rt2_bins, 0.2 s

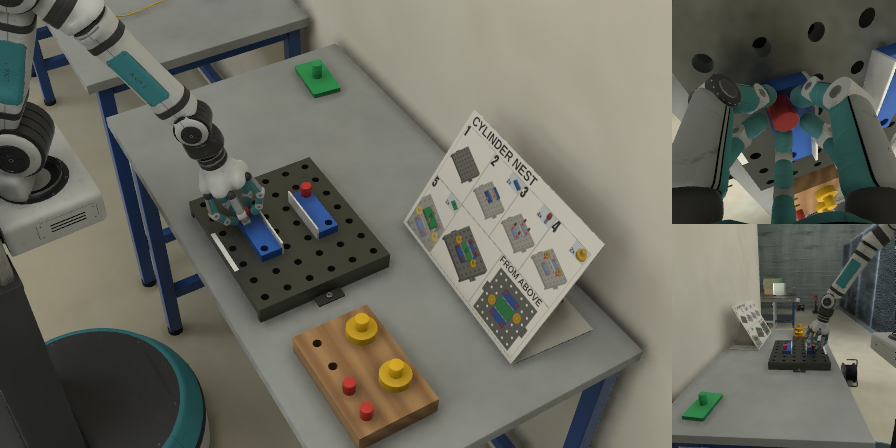R 414 -213 81, 26 -16 -95, 35 -90 24, 32, tips 0 -25 146, 22 -7 146, 14 19 146, -14 18 146, -23 -7 146. Base. Camera -126 -1420 1372, 38 59 -71, 84 -54 0

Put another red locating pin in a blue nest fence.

0 128 128 128 128 128 128 200 128 129 128 128 128 128 128 128 128 128 128 128 128 128 128 128 128 128
